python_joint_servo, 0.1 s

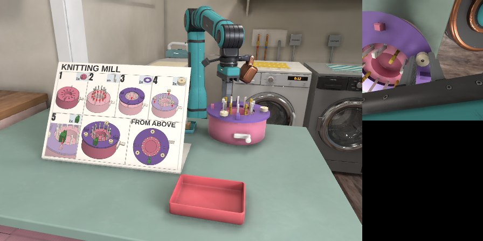R joints -22 -14 114 0 80 -92, 474 169 115, 0 0 -100, -91 -41 0, 24. Camera 1497 213 399, -92 -20 -35, -21 98 1
arm.servo_j([-0.390, -0.252, 1.992, -0.003, 1.398, -1.600])
arm.gripper.move(0.024)

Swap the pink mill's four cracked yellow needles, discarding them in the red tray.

arm.servo_j([-0.390, -0.250, 1.991, -0.001, 1.397, -2.158])
arm.gripper.move(0.000)
